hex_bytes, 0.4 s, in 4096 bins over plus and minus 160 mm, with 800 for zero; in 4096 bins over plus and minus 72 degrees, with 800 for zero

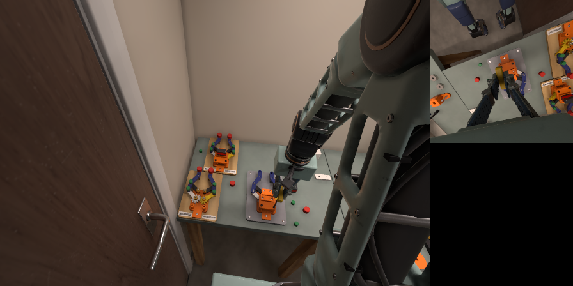R 210 585 338, 0 100 1, -97 0 23, 14. Base. Camera 1537, 0 73 69, 100 0 0

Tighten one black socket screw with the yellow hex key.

8007EC80D7FA7FDAD4FF2800800800
